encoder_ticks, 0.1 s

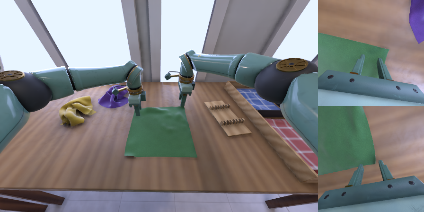R joints 118 9 -117 50 -93 94 -83, 679 -124 66, 0 0 -100, 100 0 0, 44. L joints 112 17 -105 70 -110 96 -68, 630 107 39, 0 0 -100, 100 0 0, 36. Torso joints 177. Base. Head 0 42. Camera 227 0 434, 74 0 -67, 0 -100 0
3385,2153,717,2612,988,3119,1103,44,3322,2247,858,2842,802,3135,1271,36,177,0,0,2048,2048,2525

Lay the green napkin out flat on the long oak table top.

3385,2153,717,2612,987,3119,1103,44,3301,2254,857,2866,792,3113,1301,36,177,0,0,2048,2049,2526
